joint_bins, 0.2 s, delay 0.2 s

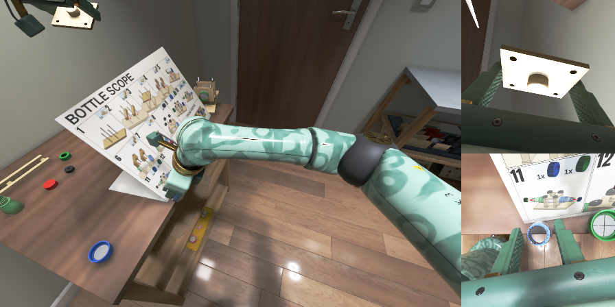R joints 91 1 -87 92 94 -77 28, 456 170 814, 5 47 -88, 99 -10 0, 41. L joints 146 54 -115 82 96 -63 51, 720 401 1140, 83 9 -55, -5 100 8, 85. Torso joints 190. Base. Head 3 48. Camera 215 4 1220, 67 3 -74, 5 -100 0

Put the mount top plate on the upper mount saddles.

128 128 128 128 128 128 128 81 128 128 128 128 128 128 128 174 128 128 128 128 128 128
